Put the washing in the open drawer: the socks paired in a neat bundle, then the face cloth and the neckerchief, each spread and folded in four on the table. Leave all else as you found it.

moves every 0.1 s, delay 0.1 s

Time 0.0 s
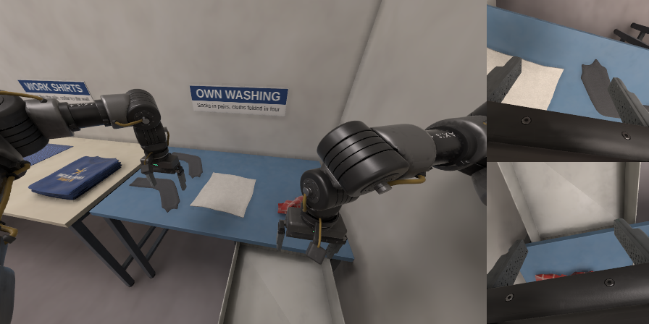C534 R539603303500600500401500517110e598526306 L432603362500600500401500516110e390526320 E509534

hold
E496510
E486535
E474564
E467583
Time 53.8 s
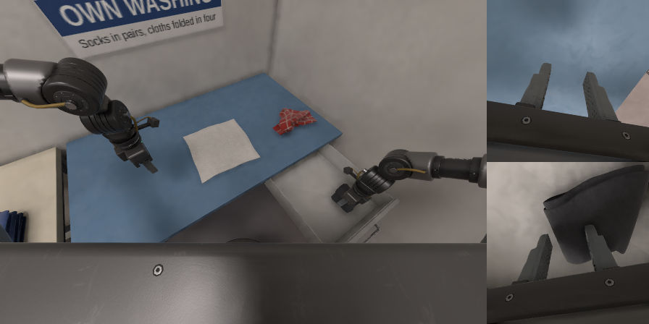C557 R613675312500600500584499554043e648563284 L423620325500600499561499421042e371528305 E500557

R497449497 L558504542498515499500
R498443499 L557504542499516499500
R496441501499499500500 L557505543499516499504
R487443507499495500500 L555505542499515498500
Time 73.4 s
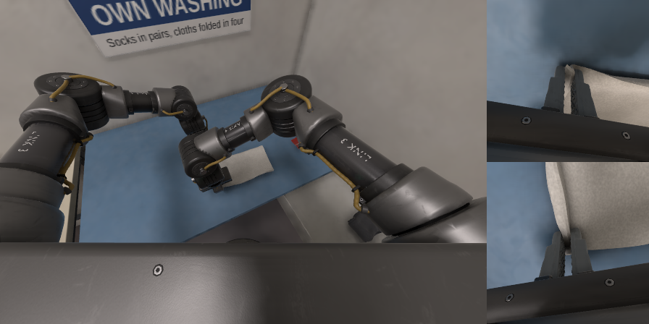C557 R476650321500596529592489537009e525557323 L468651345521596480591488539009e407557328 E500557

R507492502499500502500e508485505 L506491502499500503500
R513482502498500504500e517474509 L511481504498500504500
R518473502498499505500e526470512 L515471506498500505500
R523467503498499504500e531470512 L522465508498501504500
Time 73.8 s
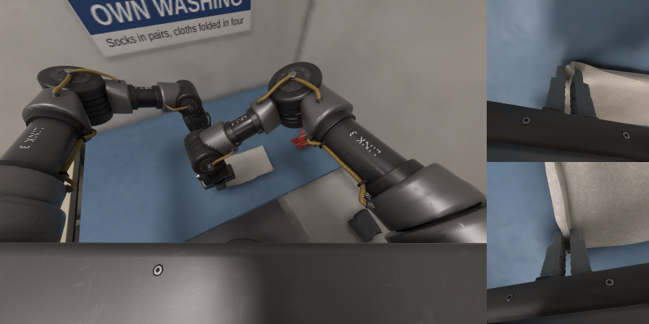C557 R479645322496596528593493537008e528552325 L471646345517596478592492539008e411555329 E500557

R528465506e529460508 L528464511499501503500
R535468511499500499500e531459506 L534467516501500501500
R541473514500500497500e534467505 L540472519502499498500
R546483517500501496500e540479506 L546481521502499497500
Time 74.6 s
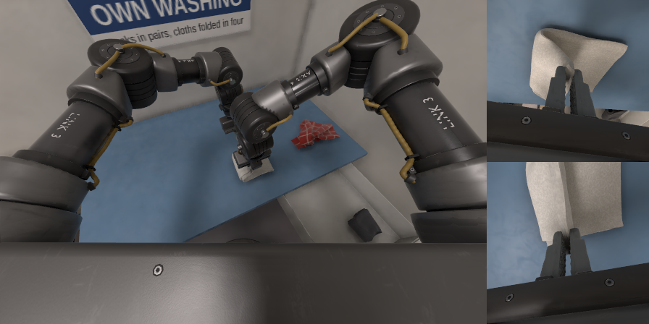C557 R509630333500596529593489536007e556531331 L502630358520596479591489539008e441545332 E500557

R531527511501500496500 L531526515502499497500
R524528508 L523527512
R518525505500501498500 L516525509502500498500
R512519503 L510519507
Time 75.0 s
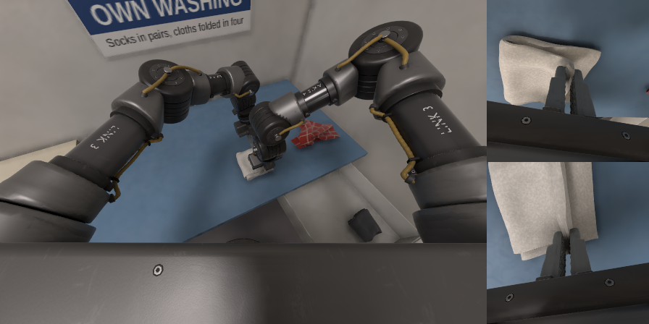C557 R521640338503595531592486536007e566539332 L514640363523595480591486540008e459553330 E500557

R508514501500500499514 L507513505502499499514
R506507501 L505506505
R506503501500500499529 L505502504501500500523
R506500503 L506501503
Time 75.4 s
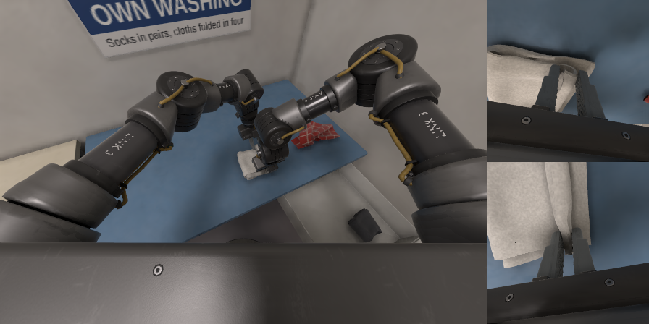C557 R524645339504595531592485536019e569543333 L517645364525595482590484540028e466558327 E500557

R506500502 L506501503
R504500501 L504500502
hold
R500500500
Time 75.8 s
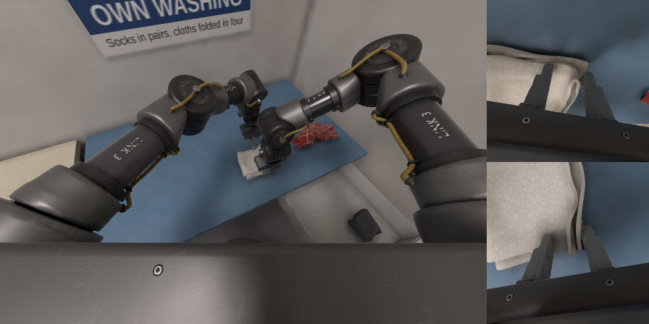C557 R526645340504595531592484536036e570543332 L518645365524595482591485539037e470558325 E500557

hold
hold
R504500502 L504500502
R509498503 L508498504
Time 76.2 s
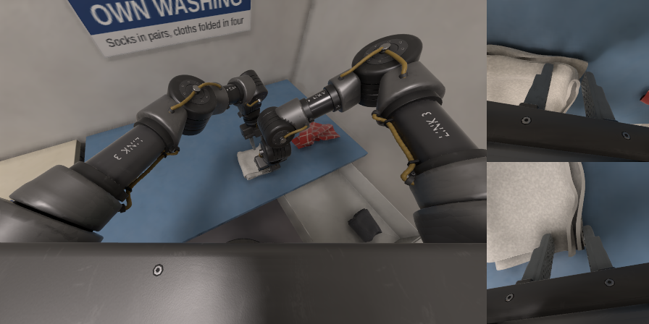C557 R526645340504595531592484536036e571543332 L519645365524595482591484539037e471558325 E500557

R514493504e514490498 L514491505e517496492
R516486504500500500505 L514482505e512488496
R513477502 L502472501e490474506
R507471499500500500504 L488468495
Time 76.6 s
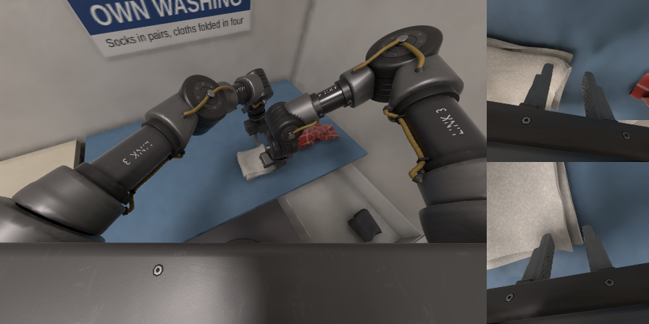C557 R532641341504595531592484536036e575540332 L523640367524595482591485539037e476557323 E500557

R498475496499500500500 L468469489
R491483494 L453474482
R486490494498500500500 L441478478
R484494494498500500505 L435481475500500500500
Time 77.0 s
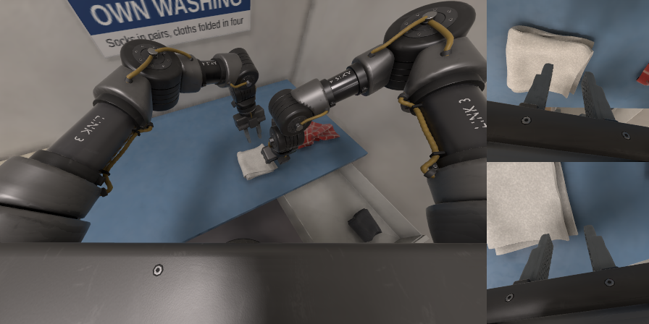C557 R531632340504595530592485536040e577532331 L510629362524595482590484540037e455545331 E500557

R483496494498500500500 L432483472501500502500e417482499
R482497494498500500509 L432486471502500504500
R479498496497500499500 L432489469504500506500
R476501500495501498503 L432492468505500508500
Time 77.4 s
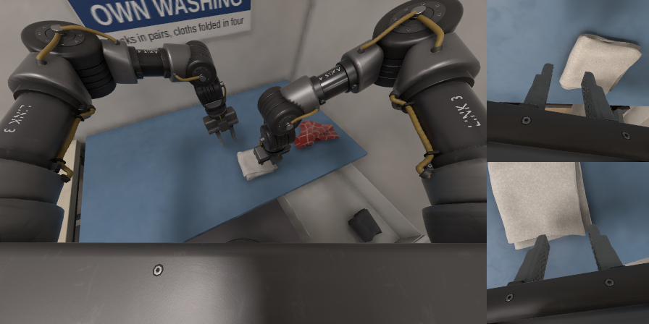C557 R524631338504596527592486536049e571531331 L484623352521597485591486539037e422538331 E500557

R470504504493501496500 L431493468506500509500
R466506507491501494503 L431494468506500509500e449486478
R465508508491501494500 L433494468506500510500e453482476
R467508508491501494500 L438495469505500509500e462476475
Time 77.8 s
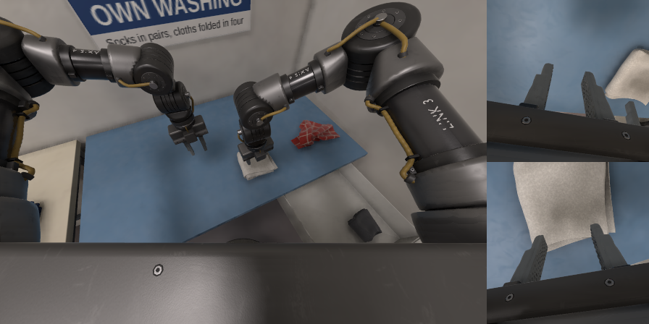C557 R512633339511598516592484537055e558533331 L456620339510599494592493539037e398533323 E500557

R475506507493500495500 L452496476504500507500e472481479
R482503506495500497500 L466497483503500506500
R490502503 L482498491
hold
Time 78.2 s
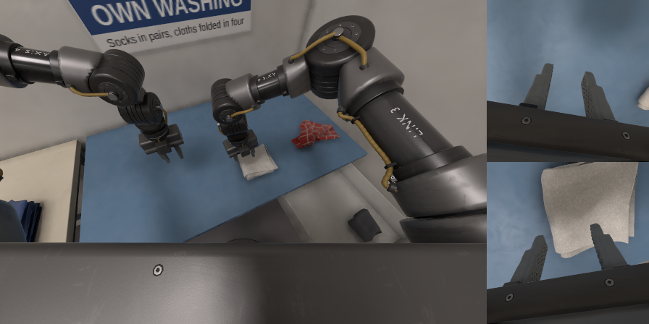C557 R502635342517598507591482538055e544536329 L439619330501600500592499539037e386525315 E500557

L499500500
hold
hold
R500507500
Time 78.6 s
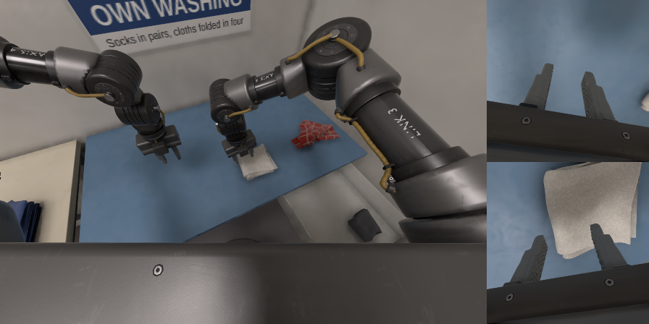C557 R502635342517598507591482538055e542537329 L438619330500600500592500539037e384525314 E500557

R500516500
R499527499500499499500
R499532499
R499529499500499500500
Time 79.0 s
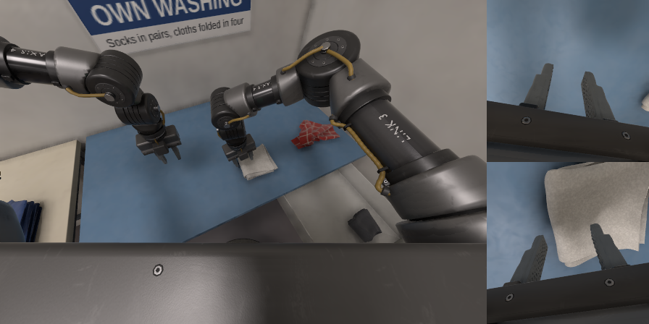C557 R501643342517598507590481538055e541541329 L438619330500600500592500539037e384525314 E500557

R500522499
R500514499
R501509500
hold
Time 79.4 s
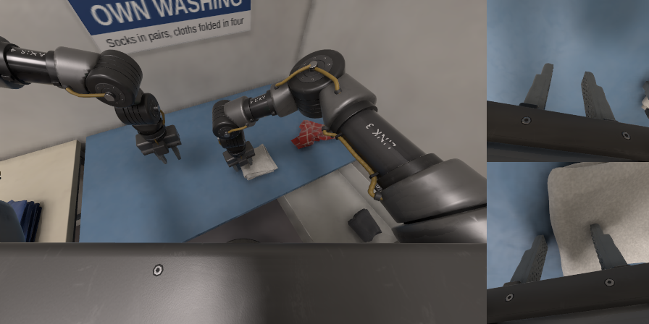C557 R501651342517598507590482539055e539548329 L438619330500600500592500539037e384525314 E500557

R501503500500500500494
R502503500
R504503501500500500481
R506503502
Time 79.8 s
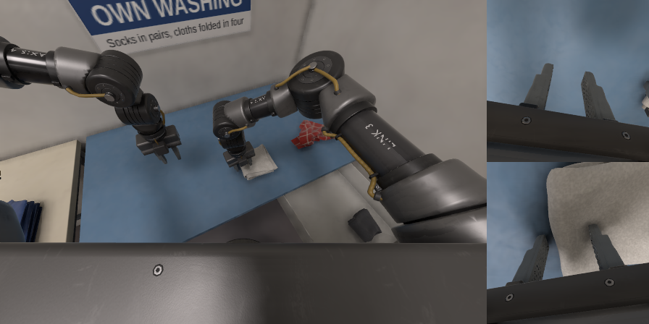C557 R502651342517598508590481539045e539549329 L438619330500600500592500539037e385525315 E500557

R505503502500500501486
R506503502
R505503502499500501490
R507504502499500500490
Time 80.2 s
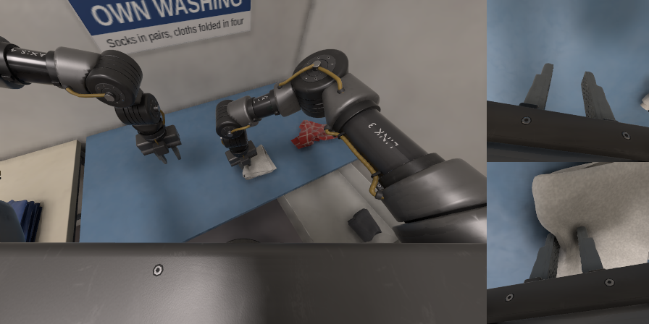C557 R504650343517598508590481539018e541548330 L438619330500600500592500539037e385525315 E500557

R506504502499500500492
R506504502500500500492
R506505502500500501494
R505505502500500501494
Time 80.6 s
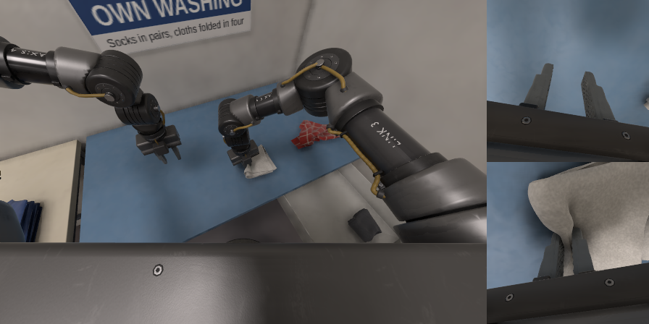C557 R506650344517598508590481539010e543548330 L438619330500600500592500539037e385525315 E500557

R504505502500500500495
R503505501500500500495
R502505501500500500495
hold
R502503501499500501500
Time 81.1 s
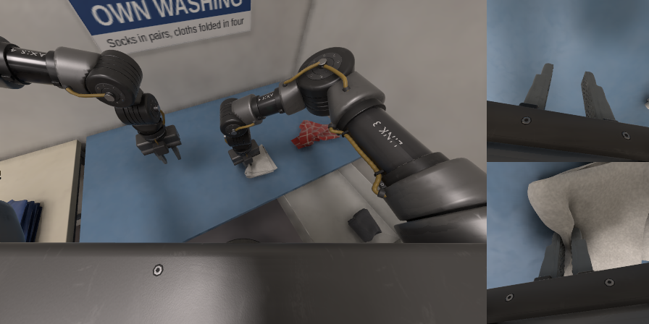C557 R506650344517598508590481539010e544548331 L438619330500600500592500539037e385525315 E500557

R503499501499500503500e508495502 Le501500500
R504492502498501505500
R506483502496501508500
R508473502495500510500
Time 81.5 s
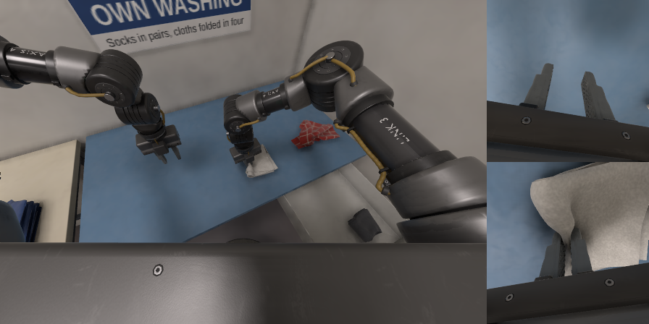C557 R507648344513599506591486539009e547545331 L438618330500600500592500539037e385525314 E500557

R511466504496500510500
R514460506497500507500
R517455507498500504500
R519451508499500502500
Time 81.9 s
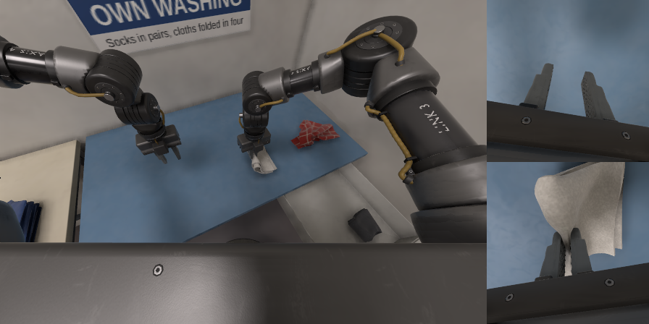C557 R511634346501600501592498539008e561537332 L438618330500600500592500539037e384525314 E500557

R518449508499500501500
R518448506499499501500
R520451504499496500500e521463488
R530460500500489500500e528467486
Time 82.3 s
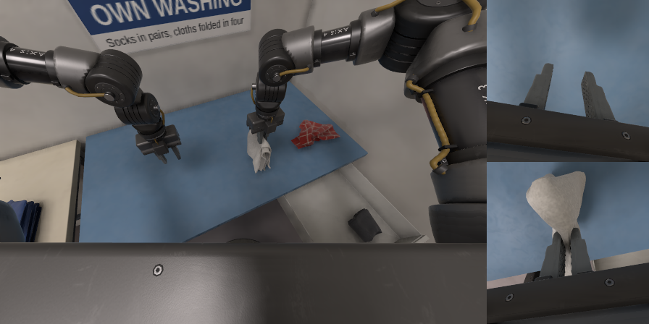C557 R519613349500600501591500541008e572523329 L438618330500600500592500539037e384525314 E500557

R543473495500481500500
R556486491499473500500
R566495490499467500500
R571500489499463500500
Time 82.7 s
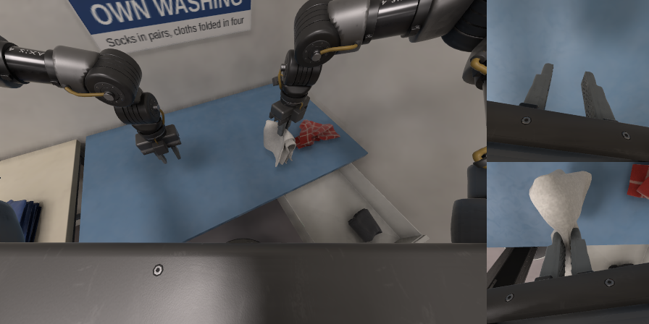C557 R537603347500600501576500565008e587512323 L438618330500600500592500539037e385525314 E500557

R572501488500462500500e560495472
R571501487500463499500
R571500486500462499500
R570501487500462499500
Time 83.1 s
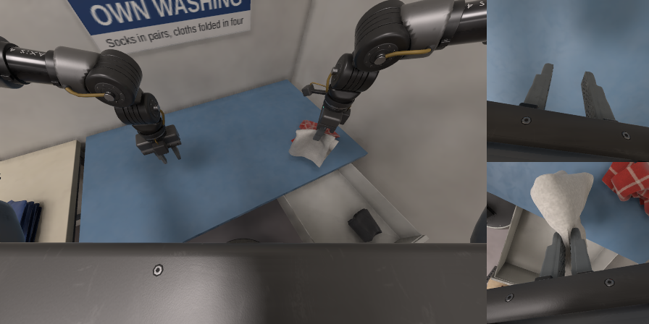C557 R566604342500600501534500594008e612511312 L438618330500600500592500539037e384525314 E500557

R571501488500462500500e547504461
R570502488499463500500
R566501488500465499500
R556500490500470499500
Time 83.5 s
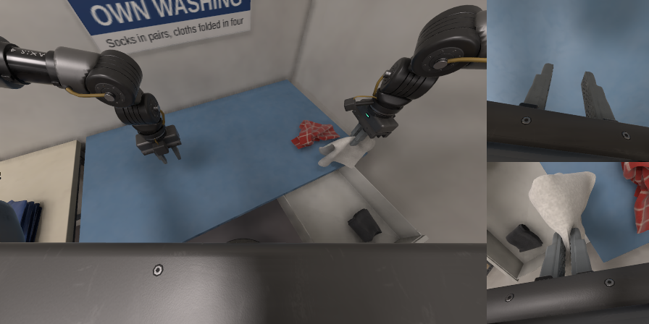C557 R594604337499600500484500599008e632513296 L438619330500600500592500539037e384525314 E500557

R541500493500477499500
R524500496500486499500
R509500499
R501499501500498499500
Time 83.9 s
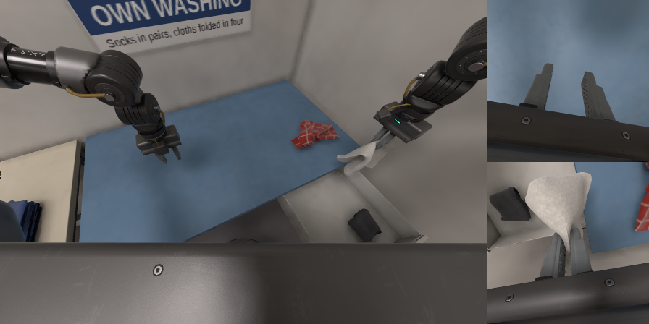C557 R609605334499600500458500591008e641516286 L438619330500600500592500539037e384525314 E500557

hold
R500499500500499500500
hold
hold
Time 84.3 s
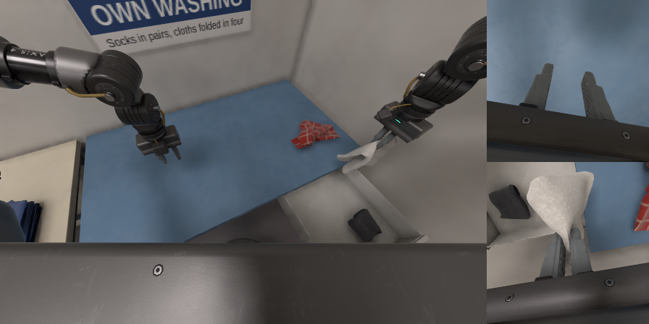C557 R610604335500600500457500590008e641516286 L438619330500600500592500539037e385525314 E500557

hold
R499500500500499500500
hold
hold
hold
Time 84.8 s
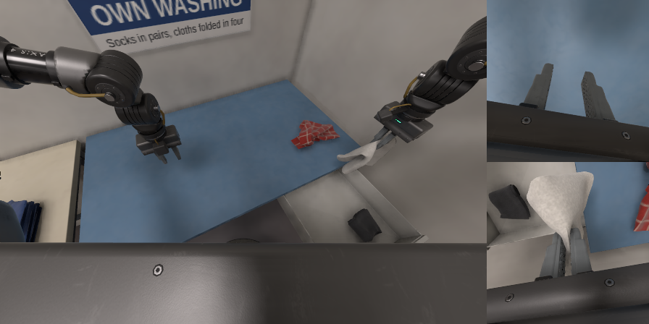C557 R609605335500600500457500590008e641516286 L438619330500600500592500539037e384525314 E500557

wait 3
R501506497
R503515494
R505530489
R506543486e511530498
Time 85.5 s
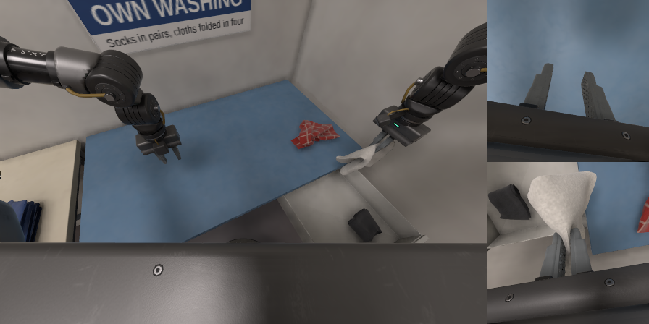C557 R610609333500600500457500590008e642518286 L438619330500600500592500539037e385525314 E500557

R506552487e511538500
R504555491e508541503
R501554498e503540508
R498552503e498535512
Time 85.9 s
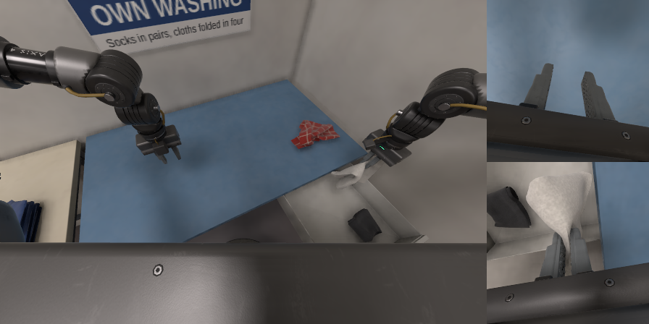C557 R612629329500600499457500590008e646531286 L438618330500600500592500539037e384525314 E500557

R496548507e496533513
R496544508e492531514
R498539503
R502535496
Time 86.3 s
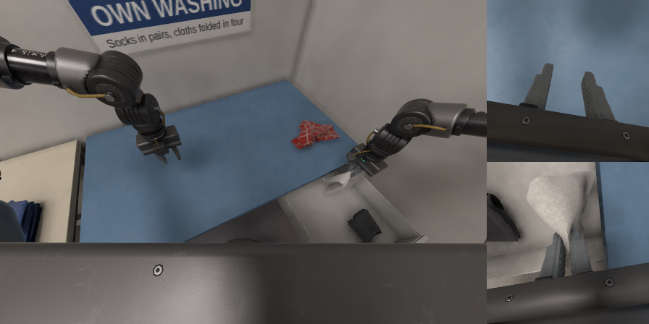C557 R611648331500600500457500590008e644545291 L438619330500600500592500539037e384525314 E500557

R506529486
R511526477
R513524472
R513525471
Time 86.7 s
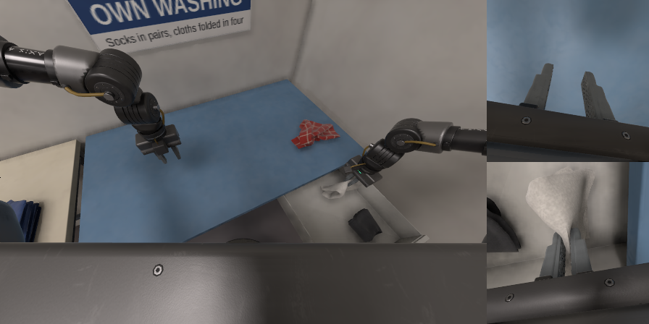C557 R614660325500600500457500590008e645552290 L438618330500600500592500539037e384525314 E500557

R512527473
R512529475
R511528479
R509526483
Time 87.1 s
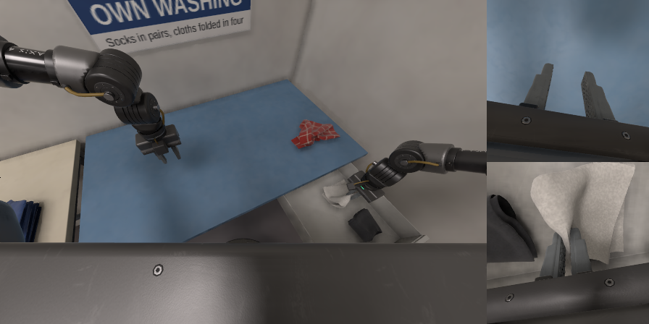C557 R619671314500600500457500590008e649557283 L438618330500600500592500539037e384525314 E500557

R505520489
R503513493500500500516
R502506495e499499502
R502502494500500500532e500496501
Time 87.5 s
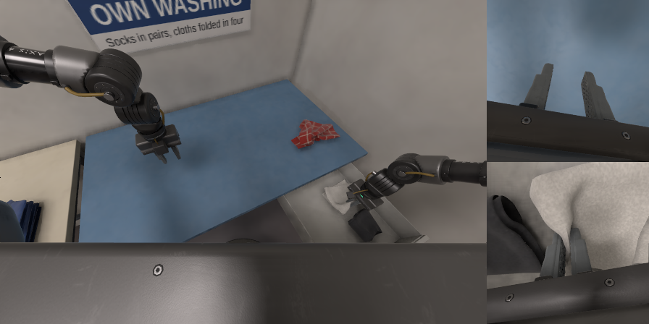C557 R621679310500600500457500590008e649562281 L438618330500600500592500539037e384525314 E500557

R503500494e501496499
R503500493e502495498
hold
hold
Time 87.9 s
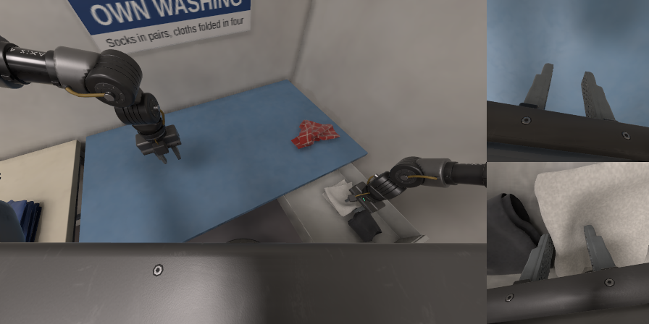C557 R622679308500600500457500590040e649560281 L438618330500600500592500539037e384525314 E500557

hold
R500495500
R500489499
R501478499e508491486
R501467498e512490477
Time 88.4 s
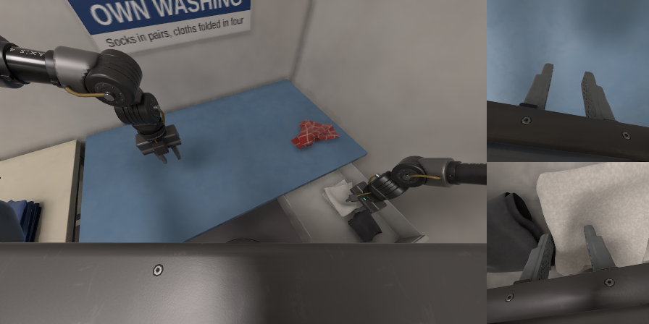C557 R622677307500600500457500590040e650559280 L438618330500600500592500539037e384525314 E500557

R501455498e513488472
R501447499
R500443499
R497444500499502500500
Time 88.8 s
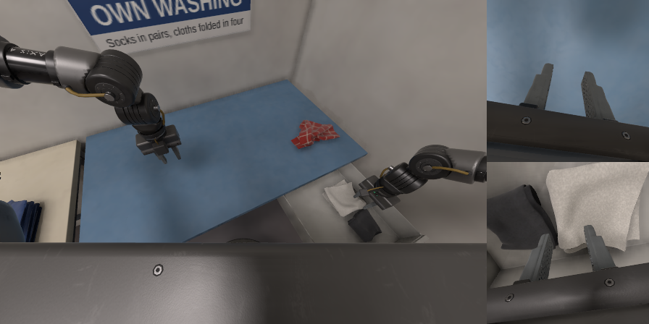C557 R623661307500600500457500590040e655554270 L438619330500600500592500539037e384525314 E500557

R490448503499509500500
R482455506499517500500e497482508 Le501500500
R471461510499526499500
R464466513499533499500
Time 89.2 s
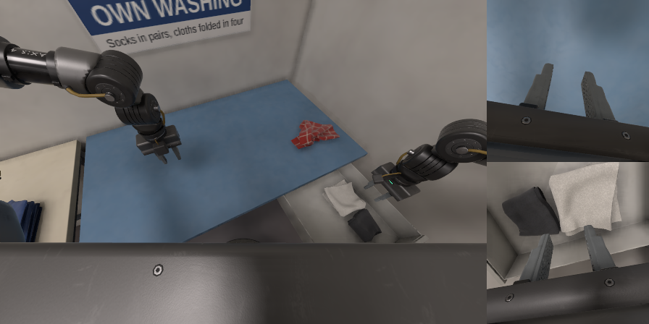C557 R619640308499600500468499595040e656547267 L438619330500600500592500539037e384525315 E500557

R458472515499537499500
R457477516499538500500e478476543
R458486516500538500500e475476543
R459492516500538500500
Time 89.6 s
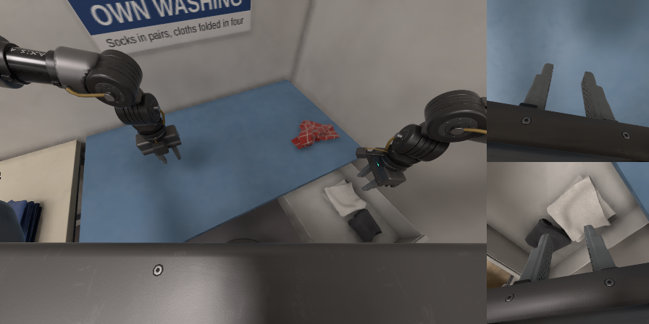C557 R604628313500600500515500599040e650539281 L438618330500600500592500539037e385525314 E500557

R458497515500538500500
R458498516500538500500
R459499516500538500500
R459500516500538499500
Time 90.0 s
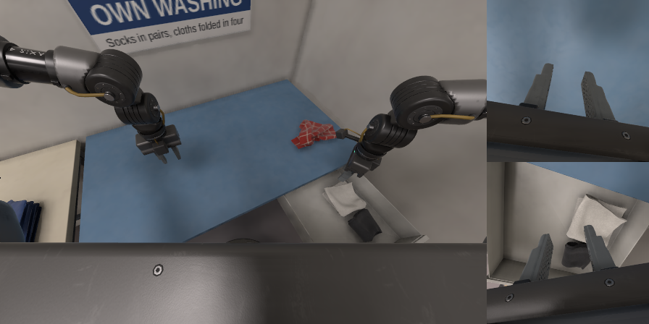C557 R587626320501600500563500578040e638534298 L438618330500600500592500539037e384525314 E500557

R458500516500538499500e462495535
R458500515500538500503e462495531
R458500515500538500500
R458500515500538499496e458494527
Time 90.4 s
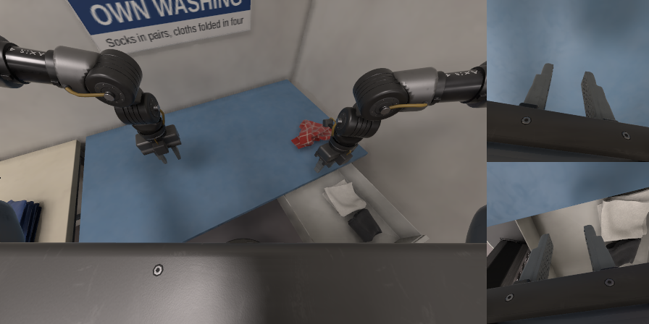C557 R570626326501600499593499536043e623532312 L438618330500600500592500539037e385525314 E500557

R458499517501538499500e456488524
R459498517501537499500
R459497516501538499500
R460496515500538499500
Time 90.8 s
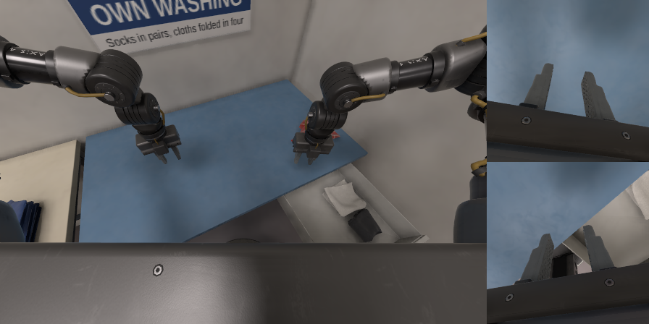C557 R554625333502600498599498484039e605529322 L438618330500600500592500539037e385525314 E500557

R461495515501536499500
R463496514501533499500e463496511
R471497511501526500500e468489506
R481497508500518500500e478490503
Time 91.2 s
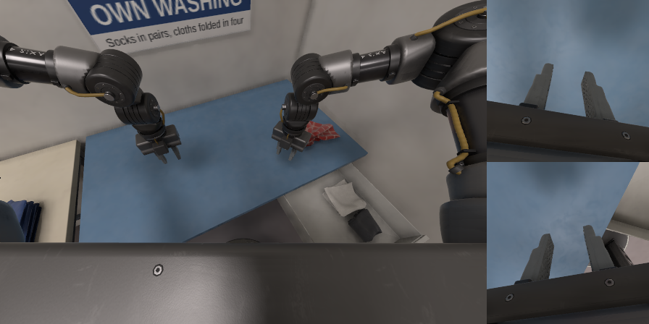C557 R538624339503600498579497439039e590530328 L438618330500600500592500539037e384525314 E500557

R491498504500509500500
hold
hold
hold
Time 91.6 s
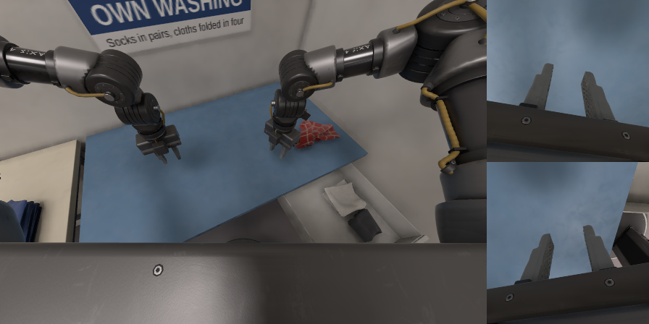C557 R533623341503600497567496426039e584527329 L438618330500600500592500539037e385525314 E500557

hold
B504500498
B514500492
B528500483
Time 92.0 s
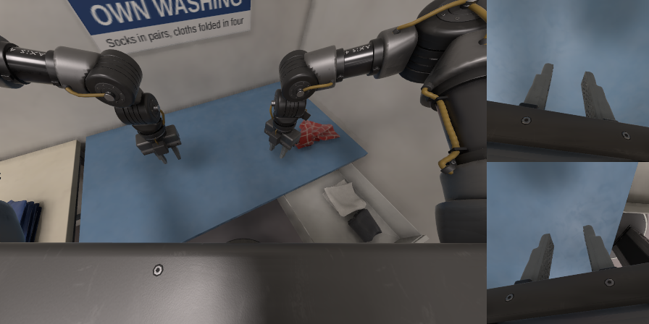C557 R533623341502600498568497426039e584528329 L438618330500600500592500539037e385525315 E500557

B541499474
R502503505 B551498468
B557498465
L502500501500501500500 B559498466
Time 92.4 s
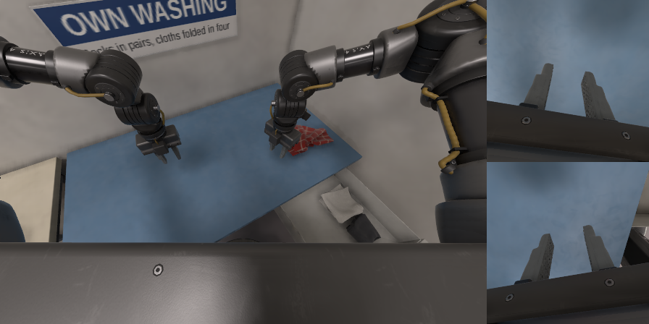C557 R533623341503600498568497426039e585528329 L438618330500600500592500539037e385525314 E500557

L501499499 B556498467
B549499471
B538499478
L499499497 B524500485
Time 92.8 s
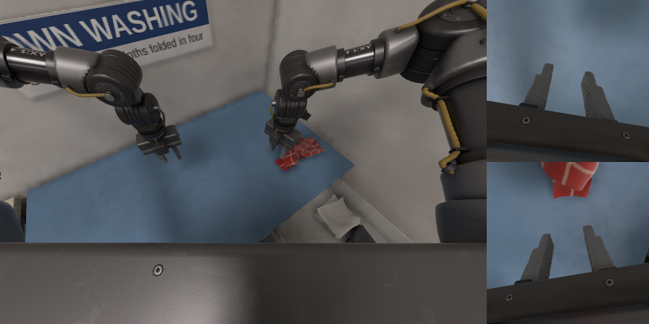C557 R533624341502600497568496426039e584527328 L438619330500600500593500538037e384525313 E500557

R499498496
hold
hold
hold
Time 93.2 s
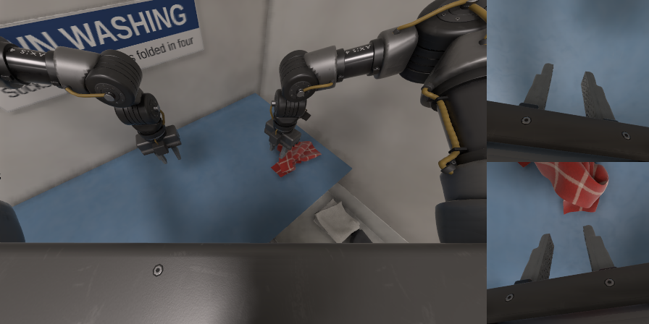C557 R533624341502600497568496426039e584528328 L438619330500600500593500538037e384525314 E500557

hold
hold
hold
hold
